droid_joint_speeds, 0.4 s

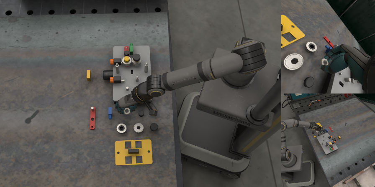R joints -90 35 -54 107 36 19 -4, 427 335 41, 0 0 -100, 92 39 0, 19, tips 13 23 104, 20 54 105, 4 53 105. Torso joints 505. Base. Camera 216 764 1215, 14 -40 -91, -93 -36 1

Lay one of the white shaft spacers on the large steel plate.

[0.11, 0.08, 0.16, 0.01, 0.13, -0.12, -0.10, 0.95, 0.000, 0.000, 0.000, 0.000, 0.000, 0.000, 0.000, 0.000, 0.000, 0.001, 0.000, 0.000, 0.000]
